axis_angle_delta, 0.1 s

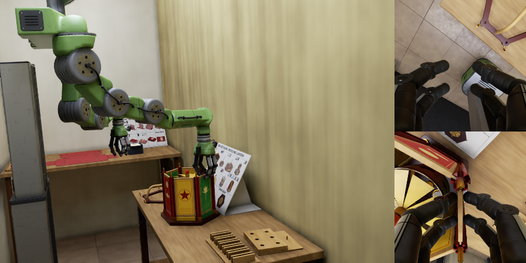R 587 84 206, 0 0 -100, 58 -82 0, 7, tips 18 -11 147, 18 12 147, -18 11 148, -18 -12 146. L 275 573 254, -1 -1 -100, 59 -81 0, 30, tips 18 23 147, 18 -23 147, -18 -23 147, -18 23 147. Base. Camera 54 -1531 642, 30 94 -14, 95 -31 -6

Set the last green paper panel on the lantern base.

right position: 0.0 -0.3 2.2; gripper: 1.3; thumb: 0.0 -0.5 0.0; index: 0.0 0.5 -0.1; middle: 0.0 0.5 0.0; ring: 0.0 -0.5 0.0
left position: 4.0 -1.5 -2.9; rotation: 0.01 -0.06 -1.00 7.1; gripper: 3.0; thumb: 0.0 0.0 0.0; index: 0.0 0.0 0.0; middle: 0.0 0.0 0.0; ring: 0.0 0.0 0.0
base: 0.0 0.0 0.0
